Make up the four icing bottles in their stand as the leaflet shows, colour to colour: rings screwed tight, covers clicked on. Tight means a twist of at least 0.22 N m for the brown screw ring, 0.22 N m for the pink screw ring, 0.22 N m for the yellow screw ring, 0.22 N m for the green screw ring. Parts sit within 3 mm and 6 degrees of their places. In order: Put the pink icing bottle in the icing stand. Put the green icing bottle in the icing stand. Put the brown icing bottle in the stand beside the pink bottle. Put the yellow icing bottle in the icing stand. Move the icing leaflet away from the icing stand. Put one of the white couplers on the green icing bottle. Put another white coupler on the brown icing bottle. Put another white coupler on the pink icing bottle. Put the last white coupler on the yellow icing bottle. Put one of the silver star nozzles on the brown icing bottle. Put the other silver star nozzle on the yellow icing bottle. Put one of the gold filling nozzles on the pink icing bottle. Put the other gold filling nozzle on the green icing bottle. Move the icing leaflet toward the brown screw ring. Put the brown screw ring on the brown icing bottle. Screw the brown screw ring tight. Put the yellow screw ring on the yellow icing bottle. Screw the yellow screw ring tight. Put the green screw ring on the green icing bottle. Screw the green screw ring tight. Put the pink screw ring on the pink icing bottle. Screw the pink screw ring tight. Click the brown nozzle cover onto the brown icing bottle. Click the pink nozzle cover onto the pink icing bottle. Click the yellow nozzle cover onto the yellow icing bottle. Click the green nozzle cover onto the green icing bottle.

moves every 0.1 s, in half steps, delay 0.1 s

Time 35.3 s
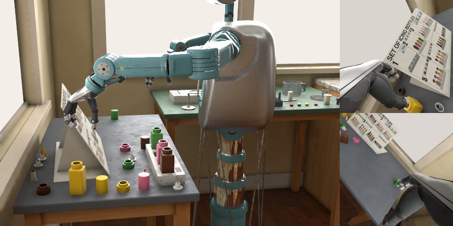C515 R484603759500600500405500468096t515488623i521606624m504606625e571540795 L426597547500600501596500472056t515489625i521418626m504418625e519542529

L483560457500476500500
L486558467498478501500
L490558478498480501500
L494554487498482501500
L498544494498486501500
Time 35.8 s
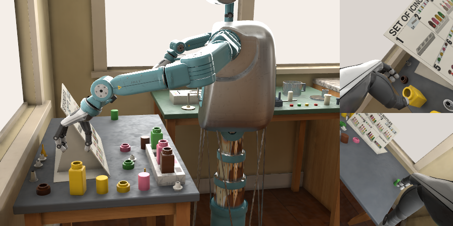C515 R484603759500600500405500468096t515488623i521606624m504606625e571540795 L423613539500600501600500491056t515489625i521418626m504418625e516547531

L500530497500492500500
L500516500
hold
hold
hold
L500516497497500500500
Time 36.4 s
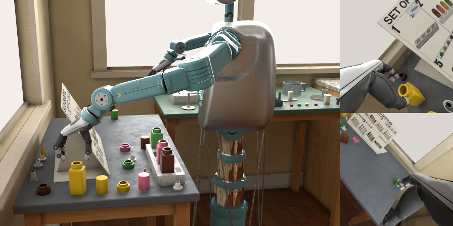C515 R484603759500600500405500468096t515488623i521606624m504606625e571540795 L422617538500600501600500495056t515489625i521418626m504418625e516549532

L502536496497502500500
L500546497
L499544498
L500536500
L500524500
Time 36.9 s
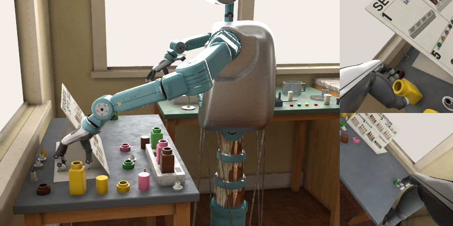C515 R484603759500600500405500468096t515488623i521606624m504606625e571540795 L422627538500600500600500494056t515489625i521418626m504418625e514554533

L501512502
hold
hold
hold
L500502500t500495500i500504500m500505500
hold
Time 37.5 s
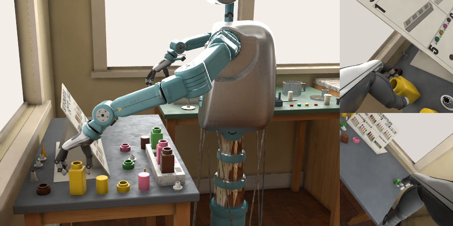C515 R484603759500600500405500468096t515488623i521606624m504606625e571540795 L423629538500600499600500494055t515488625i521418626m504419625e514554534

L500502500t500495500i500505500m500505500
L500502500t500496500i500506500m500505500
L500504500t500496500i500506500m500505500
Lt500501500i500507500m500505500
Li500507500m500505500
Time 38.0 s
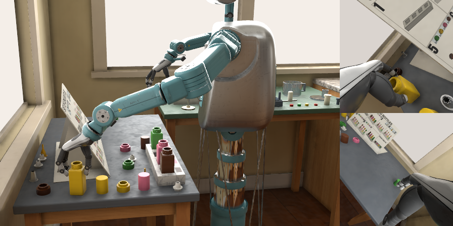C515 R484603759500600500405500468096t515488623i521606624m504606625e571540795 L423629538500600499600500494042t515484625i521427626m504426625e513555534

L500502500t501494499i500505499m500501499
Lt502481497i499509498m500503499
Lt502470493i499514496m500505498
L500498500500502500500t502470493i499516495m500507498
L498482501500506500500t502470492i499519494m500510497
L498464501500512500500t503471492
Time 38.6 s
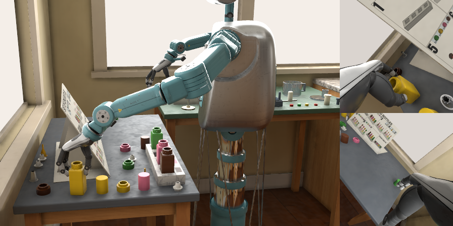C515 R484603759500600500405500468096t515488623i521606624m504606625e571540795 L423629538500600499600500493038t515481624i521428626m504428625e514554534

L504448505500526500500
L512440511500540500500
L522440521501548502500
L528444529501552502500
L540452537500556500500
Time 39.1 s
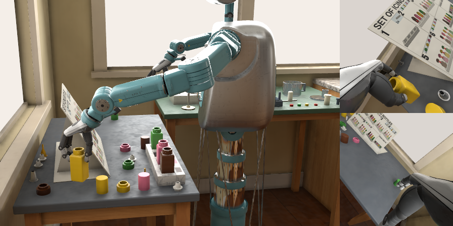C515 R484603759500600500405500468096t515488623i521606624m504606625e571540795 L426615541499600499592500462038t515481624i520429625m504428625e517548531

L548458546500560497500
L556466553500564497500
L559474557502566499500
L563482559502566499500
L563484559502568499500
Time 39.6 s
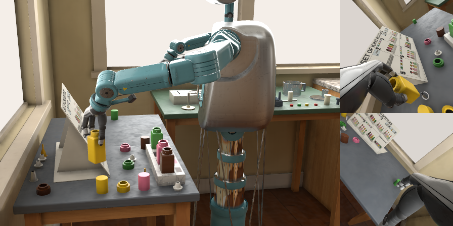C515 R484603759500600500405500468096t515488623i521606624m504606625e571540795 L440606555499600499556500417038t515481624i520429625m504428625e521543529

L564486564502568499500
L564488564500568497500
L566490562499568498500t501471492
L566490562499570498500
L566488562500570497500
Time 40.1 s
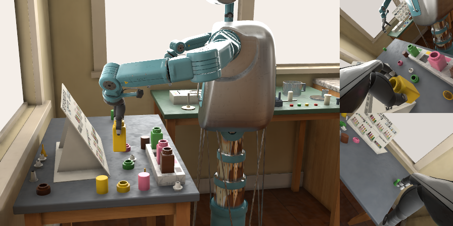C515 R484603759500600500405500468096t515488623i521606624m504606625e571540795 L457603571499600500496499400038t515481624i520429625m504428625e520543529

L564488564500568497500
L564490564500568497500e479518509
L565492561500568497500
L562498558500566500500
L559508557500562500500
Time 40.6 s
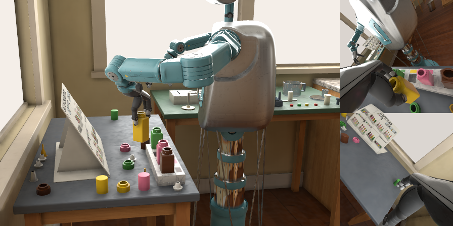C515 R484603759500600500405500468096t515488623i521606624m504606625e571540795 L475600588500600500437500422038t514481624i520429625m504428625e514549532

L554518551499560498500
L546530545500558497500
L535542536500552497500
L523550525500546500500
L514552514500538500500
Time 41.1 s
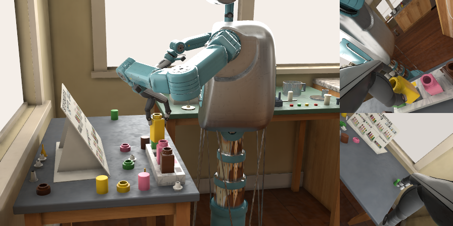C515 R484603759500600500405500468096t515488623i521606624m504606625e571540795 L487610600500600500405500469038t514481624i520429625m504428625e505561541

L507548505500528500500
L501536502500516500500
L500524500
hold
L502502499
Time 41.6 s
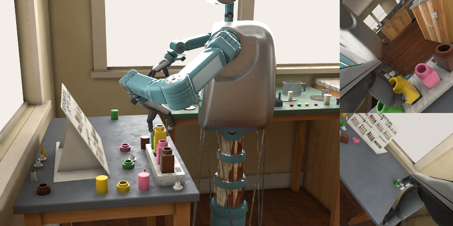C515 R484603759500600500405500467096t515488623i521606624m504606625e571540795 L488618601500600500402500482038t514481624i520429625m504428625e503566544

hold
hold
hold
L498500501500498500500
L498502501500496500500
L500506500
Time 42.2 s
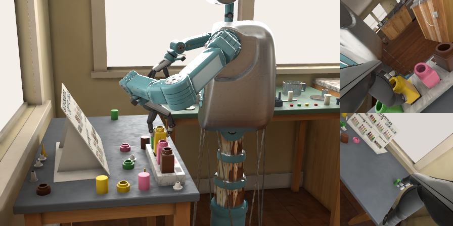C515 R484603759500600500405500468096t515488623i521606624m504606625e571540795 L488619601500600500402500481038t514481624i520429625m504428625e503566544

L500510500
L501510502
L501510502
L500510500
L499510498
